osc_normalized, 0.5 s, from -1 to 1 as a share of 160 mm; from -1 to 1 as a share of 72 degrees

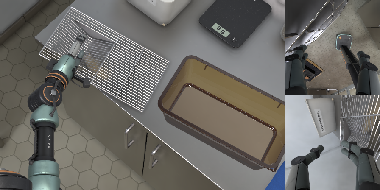R 617 -336 155, 86 -38 -34, -22 33 -92, 46, tips 0 -32 146, 12 31 147, -12 31 147. L 314 327 494, 0 0 -100, 0 -100 0, 126, tips 0 75 145, 12 -74 147, -12 -74 147. Camera -75 -429 1348, 40 -6 -91, -8 -100 3

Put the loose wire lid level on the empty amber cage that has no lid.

[-0.116, 0.042, -0.147, -0.083, 0.428, -0.136, 0.27, 0.000, 0.000, 0.000, 0.000, 0.000, 0.000, 0.000, 0.000, 0.000, 0.002, 0.006, -0.002, 0.000, 0.000, 0.000, -1.00, 0.000, 0.000, 0.000, 0.000, 0.000, 0.000, 0.000, 0.000, 0.000]
